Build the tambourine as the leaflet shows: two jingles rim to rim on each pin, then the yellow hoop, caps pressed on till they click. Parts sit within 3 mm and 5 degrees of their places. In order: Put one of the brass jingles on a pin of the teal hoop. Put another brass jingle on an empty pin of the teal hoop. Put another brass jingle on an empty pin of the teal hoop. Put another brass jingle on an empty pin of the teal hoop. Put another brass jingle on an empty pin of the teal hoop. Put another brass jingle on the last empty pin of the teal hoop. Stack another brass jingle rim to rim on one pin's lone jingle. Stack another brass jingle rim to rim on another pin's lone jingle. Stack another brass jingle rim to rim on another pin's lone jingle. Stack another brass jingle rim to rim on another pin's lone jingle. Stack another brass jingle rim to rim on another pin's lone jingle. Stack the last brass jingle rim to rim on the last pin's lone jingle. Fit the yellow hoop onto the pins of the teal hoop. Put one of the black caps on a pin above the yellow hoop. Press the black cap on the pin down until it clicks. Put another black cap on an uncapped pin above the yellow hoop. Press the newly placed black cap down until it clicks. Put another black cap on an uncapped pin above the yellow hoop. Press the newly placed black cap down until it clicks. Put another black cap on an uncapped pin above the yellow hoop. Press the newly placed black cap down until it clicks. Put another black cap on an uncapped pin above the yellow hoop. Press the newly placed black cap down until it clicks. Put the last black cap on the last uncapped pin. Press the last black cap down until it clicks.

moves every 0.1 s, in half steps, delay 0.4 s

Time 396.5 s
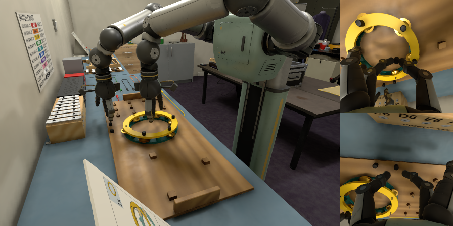C526 R439590429499600503449497586025t500477644i523603629m500520646r477601631e486497485 L485582413501600503488503401009t500514645i523418644m500488647r477419644e545486375

L505496565
L506496556
L504498550
L503502540
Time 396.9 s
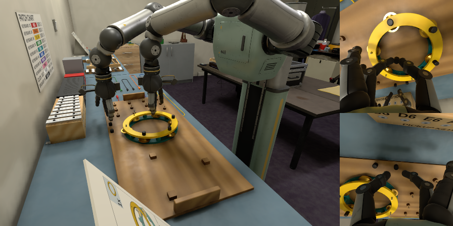C526 R439590429499600503449497586025t500477644i523603629m500520646r477601631e486496485 L486582429500600503492503400009t500514645i523418644m500488647r477419644e540486382

L504506534
L503512521
L502516511500500500500
L502514504
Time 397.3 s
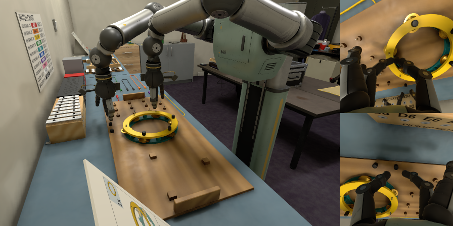C526 R439590430499600503449497586025t500477644i523603629m500520646r477601631e486496485 L486582442500600503492503400009t500514645i523418644m500488647r477419644e536487389

L502508501
hold
hold
hold
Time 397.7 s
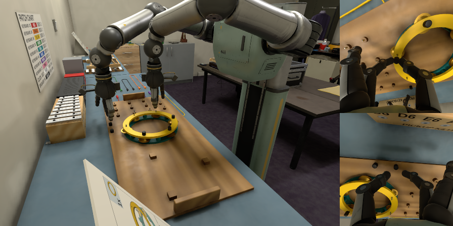C526 R439590430499600502449497586025t500477644i523603629m500520646r477601631e486496485 L486585447500600503492503400009t500514645i523418644m500488647r477419644e533489392

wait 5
L503500499
L501500498e500496504
L499500497
hold
hold
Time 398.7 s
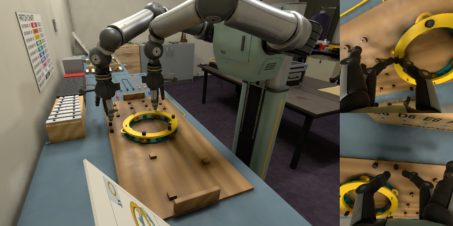C526 R439590430499600502449497586025t500477644i523603629m500520646r477601631e486496485 L486586447500600504492504400009t500514645i523418644m500488647r477419644e533490392

L504498498
hold
L503500499
L503502499
